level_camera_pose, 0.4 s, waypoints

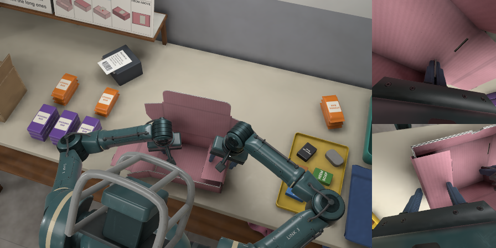R 82 1230 678, -21 97 11, -94 -23 26, 61. L -108 1288 759, -2 97 24, -100 0 -8, 2. Base. Camera 1305, -2 83 56, 100 3 0
R521807419479597511406477526061 L473822440498597524400500492002 B500500500

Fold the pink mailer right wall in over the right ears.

R523814422516593532404507528055 L473825439498597523400499494000
